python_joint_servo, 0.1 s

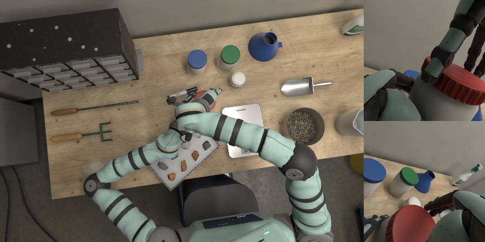R joints 139 18 -110 68 148 -115 158, 521 26 226, 0 0 -100, 58 -82 0, 81, tips 13 -10 103, 18 89 104, 3 89 105. L joints 61 58 -52 125 33 -50 151, 523 33 161, 22 -92 -34, -97 -23 -1, 70, tips 13 4 105, 18 -79 106, 4 -79 106. Torso joints 231. Camera 384 138 1047, 10 -3 -99, -14 -99 1
right.servo_j([2.431, 0.317, -1.922, 1.194, 2.585, -2.003, 2.750])
right.gripper.move(0.081)
right.move_thumb(0.013, -0.010, 0.103)
right.move_index(0.018, 0.089, 0.104)
right.move_middle(0.003, 0.089, 0.105)
left.servo_j([1.063, 1.017, -0.908, 2.174, 0.581, -0.869, 2.627])
left.gripper.move(0.070)
left.move_thumb(0.013, 0.004, 0.105)
left.move_index(0.018, -0.079, 0.106)
left.move_middle(0.004, -0.079, 0.106)
torso.move(0.231)

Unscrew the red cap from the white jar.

right.servo_j([2.431, 0.317, -1.922, 1.193, 2.586, -2.004, 2.750])
right.move_thumb(0.013, -0.008, 0.104)
right.move_index(0.018, 0.087, 0.105)
right.move_middle(0.003, 0.086, 0.105)
left.gripper.move(0.055)
left.move_thumb(0.014, -0.025, 0.106)
left.move_index(0.017, -0.058, 0.106)
left.move_middle(0.004, -0.066, 0.104)
